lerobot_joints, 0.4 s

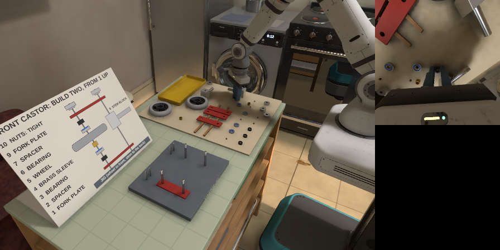R joints 2 37 113 0 30 -58, 550 -22 822, 0 0 -100, 82 -57 0, 15. Torso joints 480. Camera 87 975 1453, 48 -65 -59, -81 -59 -1
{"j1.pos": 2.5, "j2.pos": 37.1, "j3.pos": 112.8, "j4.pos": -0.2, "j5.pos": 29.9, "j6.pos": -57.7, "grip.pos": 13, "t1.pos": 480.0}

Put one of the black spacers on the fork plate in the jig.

{"j1.pos": -0.2, "j2.pos": 28.8, "j3.pos": 113.0, "j4.pos": -0.3, "j5.pos": 37.9, "j6.pos": -49.3, "grip.pos": 6, "t1.pos": 480.0}
